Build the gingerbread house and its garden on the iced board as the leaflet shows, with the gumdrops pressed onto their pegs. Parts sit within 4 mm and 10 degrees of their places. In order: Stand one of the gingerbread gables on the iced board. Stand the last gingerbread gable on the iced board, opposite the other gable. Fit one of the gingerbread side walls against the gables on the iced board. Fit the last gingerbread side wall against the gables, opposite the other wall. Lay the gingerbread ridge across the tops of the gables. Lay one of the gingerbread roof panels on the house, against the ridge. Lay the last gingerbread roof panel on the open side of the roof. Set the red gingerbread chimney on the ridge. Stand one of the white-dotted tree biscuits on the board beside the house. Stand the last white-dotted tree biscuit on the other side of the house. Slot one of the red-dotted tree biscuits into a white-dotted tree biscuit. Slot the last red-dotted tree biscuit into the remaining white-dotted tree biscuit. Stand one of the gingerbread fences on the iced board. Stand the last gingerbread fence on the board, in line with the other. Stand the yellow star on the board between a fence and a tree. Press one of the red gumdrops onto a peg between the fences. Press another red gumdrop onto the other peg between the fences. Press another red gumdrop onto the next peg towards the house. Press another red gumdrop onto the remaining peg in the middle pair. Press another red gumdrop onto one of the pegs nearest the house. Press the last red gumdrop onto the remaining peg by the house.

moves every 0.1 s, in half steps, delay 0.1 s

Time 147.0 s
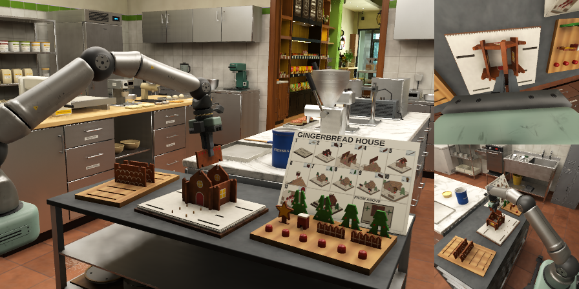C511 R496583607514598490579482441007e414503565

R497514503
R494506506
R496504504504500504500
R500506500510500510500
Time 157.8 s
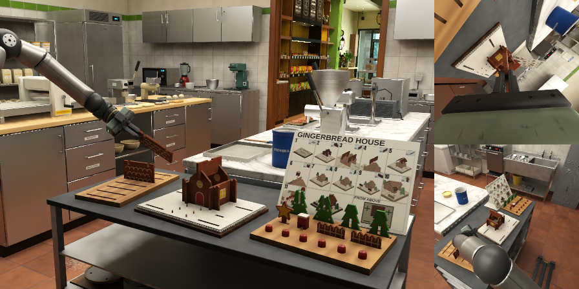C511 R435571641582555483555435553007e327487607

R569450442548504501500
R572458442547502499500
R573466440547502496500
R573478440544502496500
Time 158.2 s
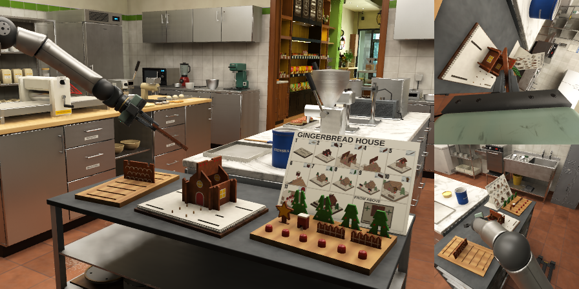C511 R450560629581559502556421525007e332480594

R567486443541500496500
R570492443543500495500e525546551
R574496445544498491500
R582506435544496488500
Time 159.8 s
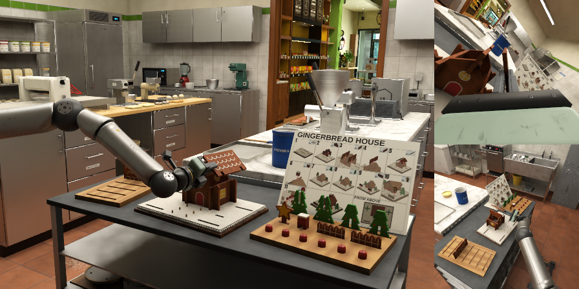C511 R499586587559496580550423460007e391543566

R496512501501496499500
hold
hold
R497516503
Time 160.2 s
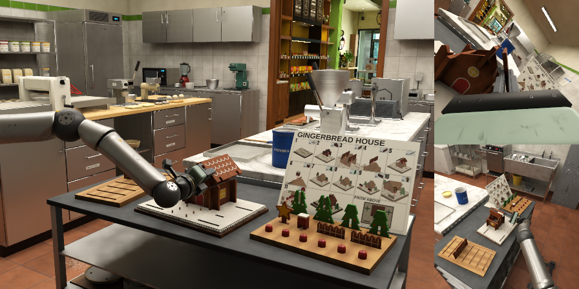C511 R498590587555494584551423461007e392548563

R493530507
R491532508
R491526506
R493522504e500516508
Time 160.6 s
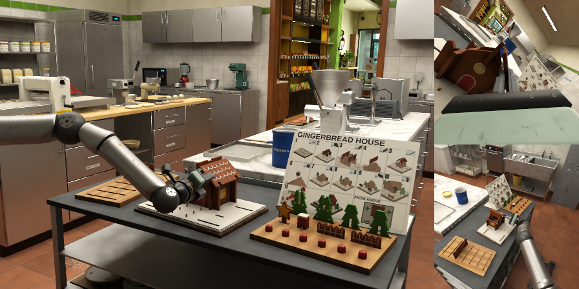C511 R497595589555494583551423461007e392550564

R494526506
R494526506
hold
hold
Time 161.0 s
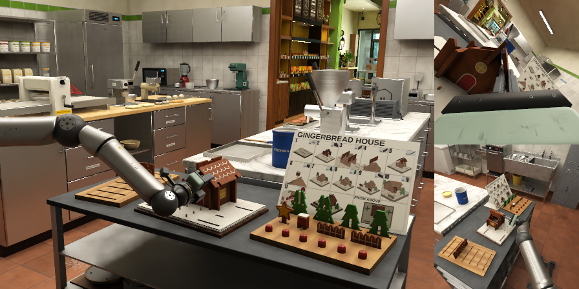C511 R496595588555491583547422460007e392552564

R503500500
R510464493
R507470493
R501490496
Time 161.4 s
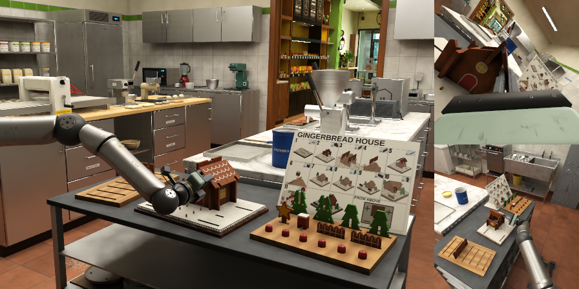C511 R497594588555495584551423461007e392551564

R497502497
R497508500
R496516504
R494522506
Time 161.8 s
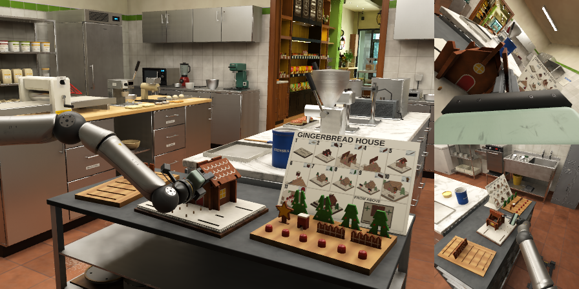C511 R497594588555494584551423461007e392550564

R493520504
R494512503
R497506503
hold
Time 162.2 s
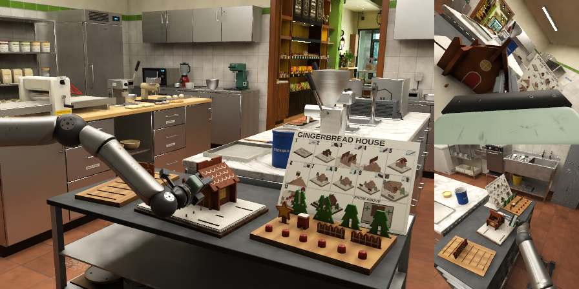C511 R496598589555494583551423461007e392552565

hold
R500502500500500500510
R500502500500500500508
hold
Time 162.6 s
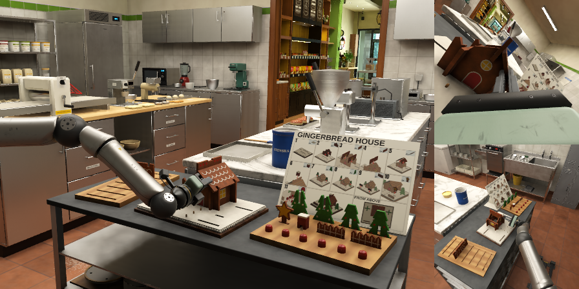C511 R495598589555494583551423461012e392552565

R500498500
R497498497
R488502481497500500500
R478504469
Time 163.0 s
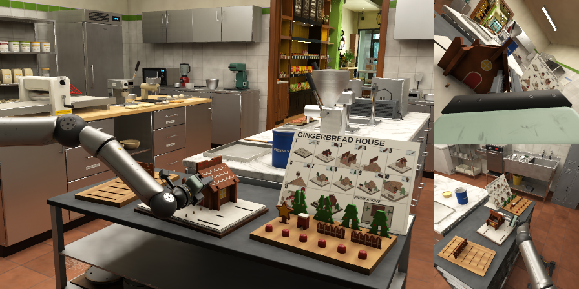C511 R495598589555494583551423461015e392552565

R475504477494500503500
R470506498487502504500
R449510525473506504500
R426518541460508505511
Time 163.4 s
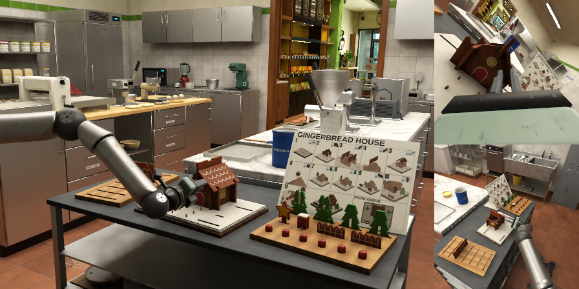C511 R490599585556500583552422465015e391546568

R414518555453508506500
R414520558452508508500e427428618
R413520559450506506500e416440618
R413520562448504506500e406448610
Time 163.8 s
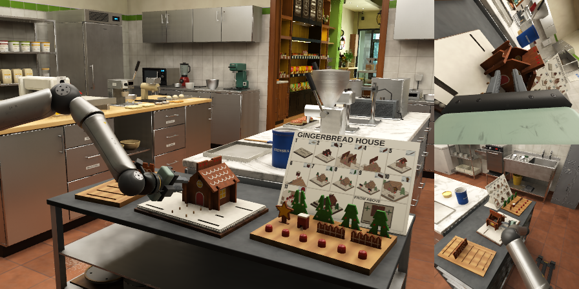C511 R472603595560529574554417488026e379529591

R414518561449502505500
R414518561449502502500
R416516562448502501500
R418514565448500501500e374482580
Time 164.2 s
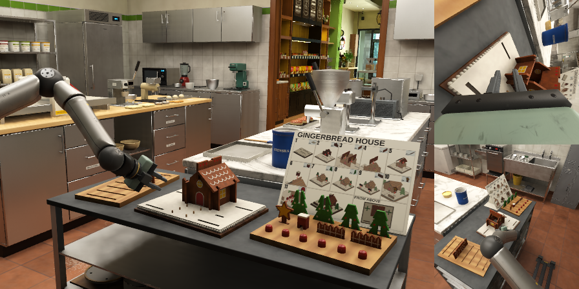C511 R452607609561556556557420519026e356518613

R421514565449498496500
R424514568449498494500
R427512571448500492500
R430512574451500489500
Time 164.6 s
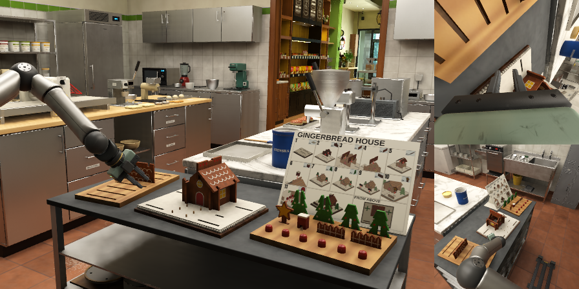C511 R434610623562572531554432549026e329515629

R434510575451498487500
R438508577451498484500
R444504583454498478500
R446500585455498477500e510480487
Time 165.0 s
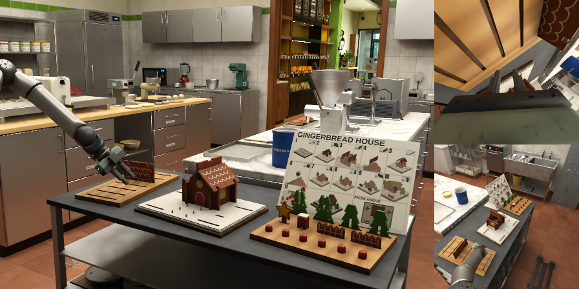C511 R419613639569573504548451573026e311511631

R446500585455502477500
R449502586457504475500
R451502587457504472500
R453500587458504471500
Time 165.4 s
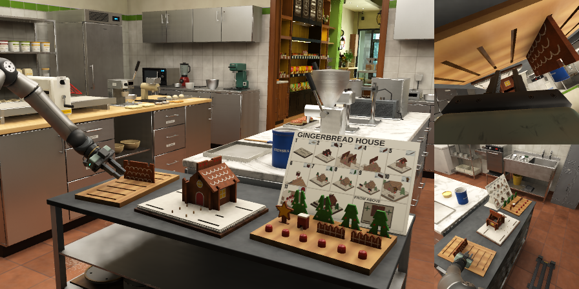C511 R407613659581556482541470586026e310514633

R456502590459506470500
R460502589461508471500
R472504580465508473500
R486504566472508477500
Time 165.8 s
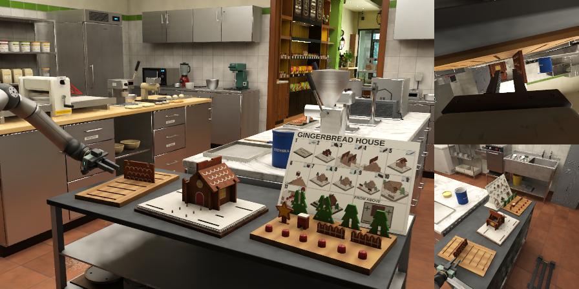C511 R397613679589529464540490591026e307538642

R502504540482504484500
R514504514490502490500
R517502500493502493500
R518502496494500494500
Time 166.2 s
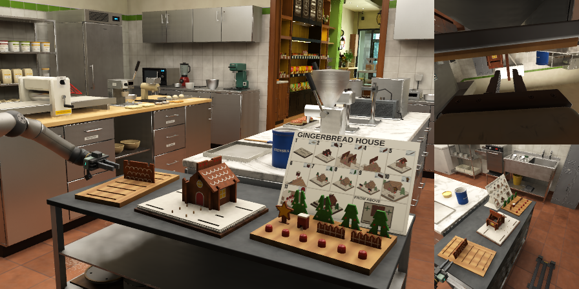C511 R396614688589513457544498590026e312561643

R511498497496500496500
R504500499
hold
hold
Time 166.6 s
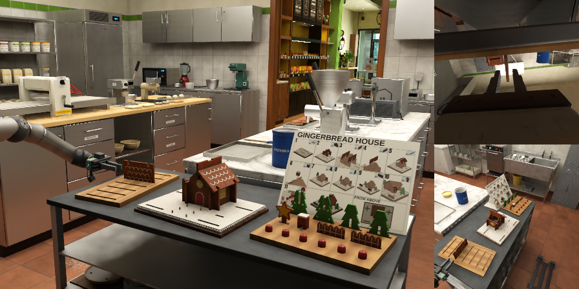C511 R399614688589509455545500589026e314565642

R519500490
R537502484
R540504481
R534504484
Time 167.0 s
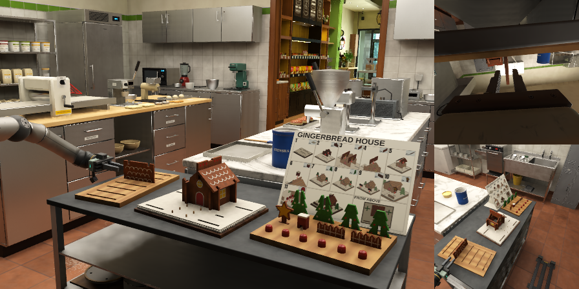C511 R403614686589509456545500589026e315564642

R524502488
R517500492
R509500497
hold
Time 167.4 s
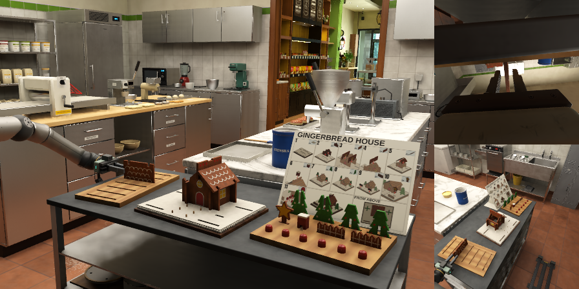C511 R409615683589509455545500589026e318563641

hold
R500500500500500500474
hold
hold
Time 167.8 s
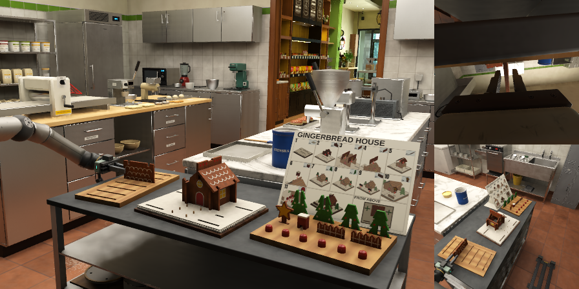C511 R409615683589509456545500589011e318563641

hold
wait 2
R500478500501498501500
R500454500507498504500
R499442501520496514500
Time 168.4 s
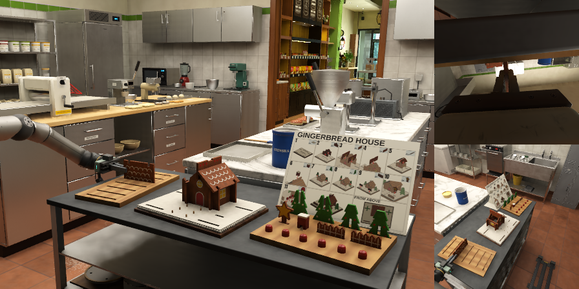C511 R409613683589509456544500590007e317561642

R501444501529492524500
R501440501533492532500
R501440499533496534500
R503438497535502536500
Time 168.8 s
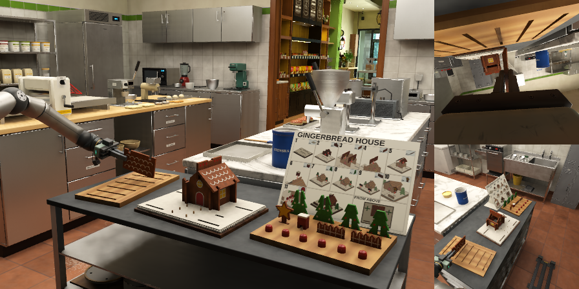C511 R409600683588532465540489591007e315534640

R504438496533504537500
R509438494532508539500
R511438492532512536500
R514438489531516534500
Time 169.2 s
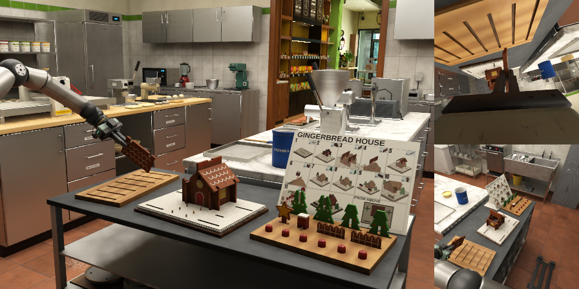C511 R410587682573564475548479585007e323511628

R517440486531520534500
R526444483532522533500
R531448478531526532500
R536456474531528529500
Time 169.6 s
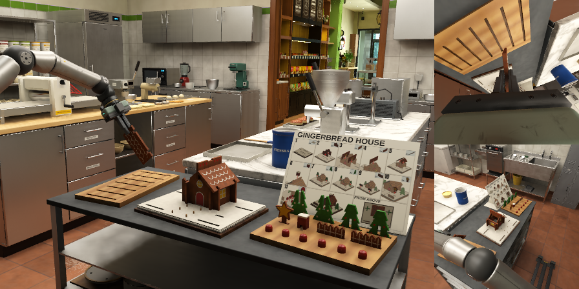C511 R414573679550585485566474571007e334500617

R541462471532528527500
R547470468531530526500
R553478465532530525500
R553486465532530522500
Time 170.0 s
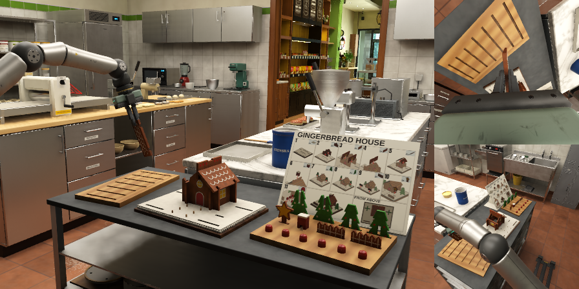C511 R423564673528596498585476547007e346499607

R553486463534532520500
R552492461534534520500
R550494457532532519500
R547496454534532517500
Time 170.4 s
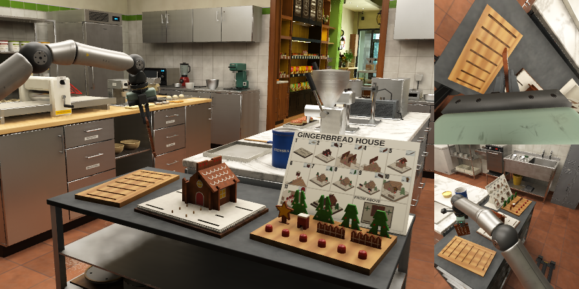C511 R435562665514597518597482519007e357499596

R546498453535532516500
R546500450537532515500
R542502448537532515500
R539506445537532515500
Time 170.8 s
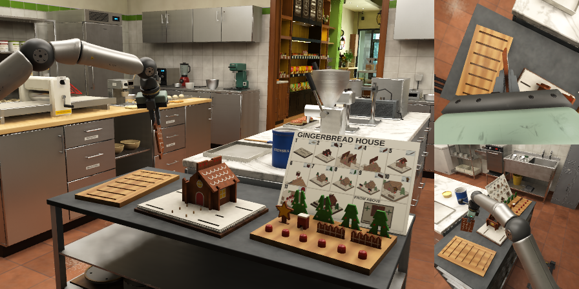C511 R445561654509591541599494491007e364496583

R538508444537532512500
R533510443537532512500
R529512441538530513500
R529514441539530512500
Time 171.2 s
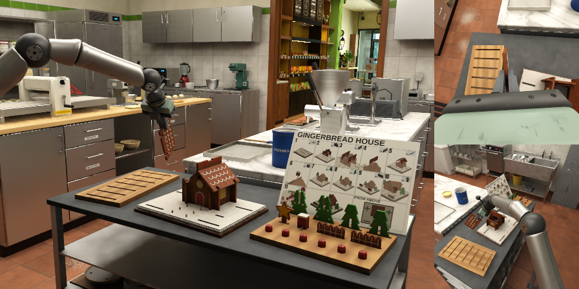C511 R454563642514577563594510467007e367493567

R528516440539530509500
R526520441539530509500
R526524441539528509500
R528528442541528508500
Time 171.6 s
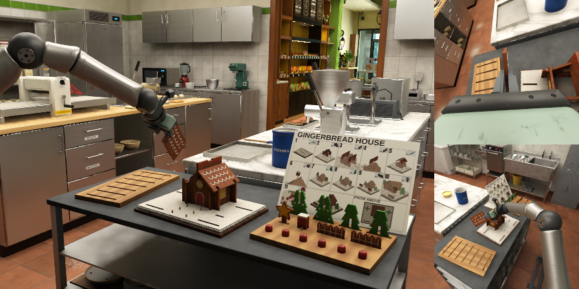C511 R460567629525556579582530452007e371495549

R529530444541528508500e527552407
R529534447542528506500e527566407
R529538452542528506500e527584407
R529542455542526506500
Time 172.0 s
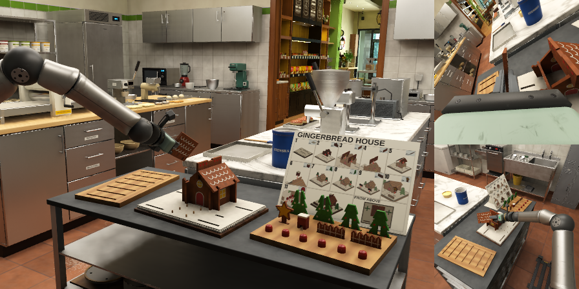C511 R466574616541532585569551448007e377506528

R529546458542526503500
R527548465541526502500
R523544472537522503500
R517536480530516502500
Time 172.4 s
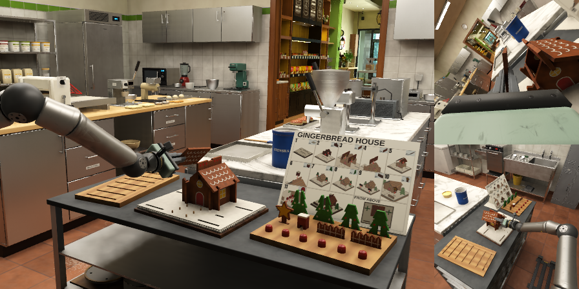C511 R473584607558507582556569455007e382529512

R511526489520512500500
R506514494511508500500
R501504499
hold
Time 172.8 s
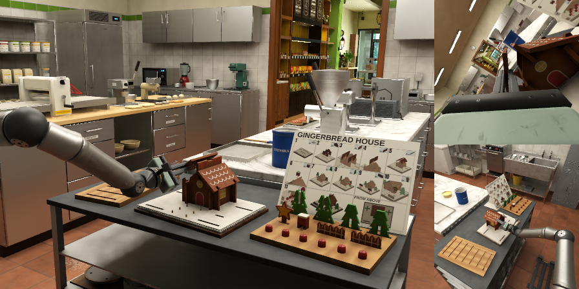C511 R476590604565494576551577461007e383541509

hold
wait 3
R499498501
hold
hold
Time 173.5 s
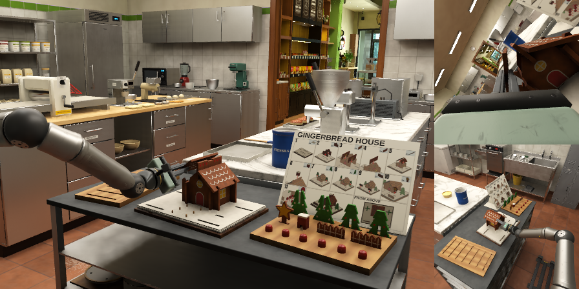C511 R476590604565494575551577461007e383541509

hold
R506516497
R510530493
R510532493
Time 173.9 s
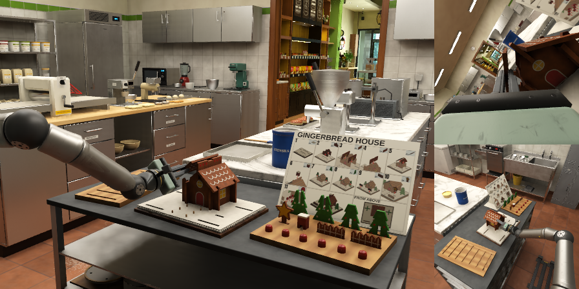C511 R476592604565494575551577461007e384542510

R507526496
R506520497
R504514496
hold
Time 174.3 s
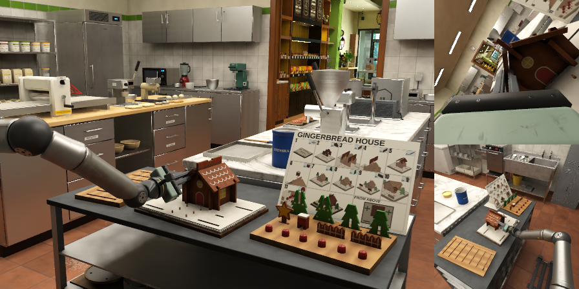C511 R478598603565494575551577461007e385546511

R500502500
hold
R500500500
R500500500500498500510
R500500500500498500508
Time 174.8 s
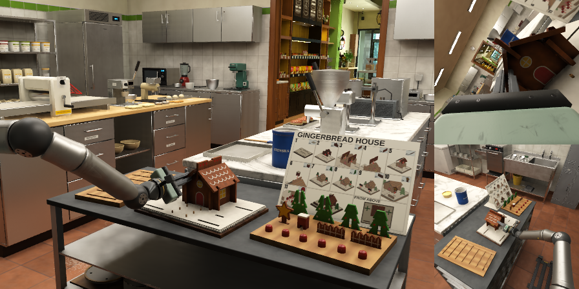C511 R478598603565494575551577461007e385547511

R500500500500500500500
hold
R497500497
R486500483
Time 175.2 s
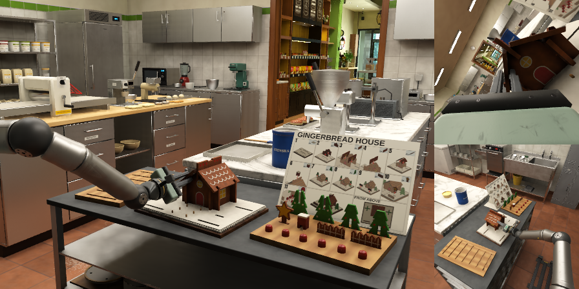C511 R478598603565494576552577462015e385547511

R472502466
R461502446e474488450
R457502436e467484443
R464500443e472488454
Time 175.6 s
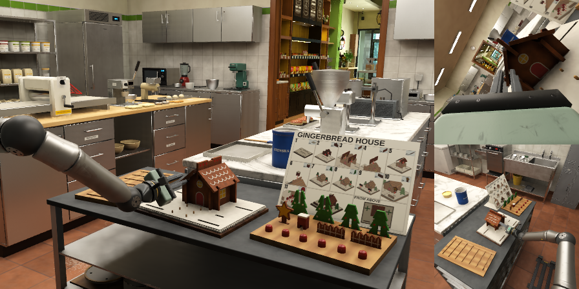C511 R472599595565494576551577462015e382545504

R475500460
R486502480
hold
hold
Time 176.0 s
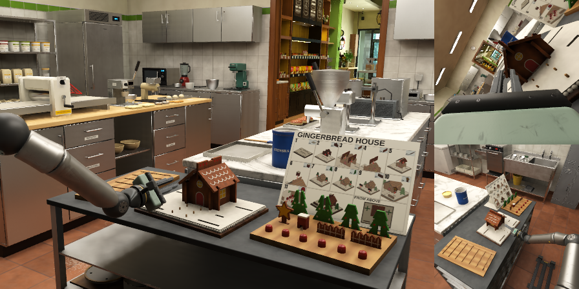C511 R466599586565494576552577462015e377542497

hold
B500499500
R500500500 B500496500
B500491500
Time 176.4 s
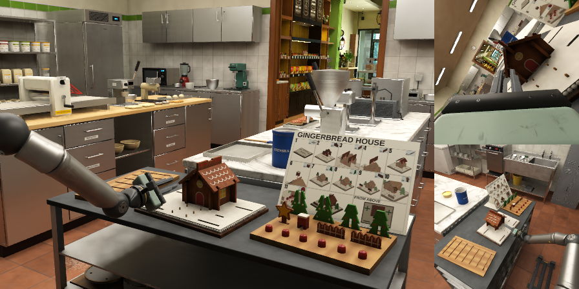C511 R467599586565494576552577462015e377543497

B500484500
B500477500
B500471501
B500465501
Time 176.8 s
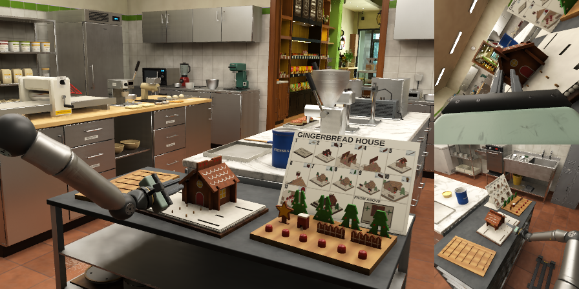C511 R474599581565494576552577462015e383543493

B500460501
B500455500
B499450500
B499445501
